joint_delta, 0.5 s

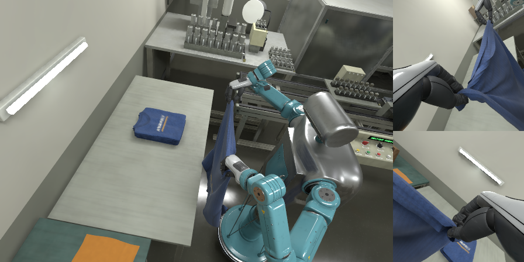R joints 91 45 -36 121 75 -107 56, 424 -188 555, 15 17 -97, 97 16 18, 0, tips 16 35 126, 22 51 126, 6 50 127. L joints 82 60 -30 111 102 -83 3, 421 231 556, 19 -24 -95, -61 74 -30, 0, tips 16 -40 125, 20 -52 125, 6 -48 126. Torso joints 407. Base. Camera 548 682 1219, 1 -69 -73, -98 -15 13

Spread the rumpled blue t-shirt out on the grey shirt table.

R528496513506517480511499t502535484i496481490m499487493 L520501519511508483516500t502469485i498519491m499512493 T448
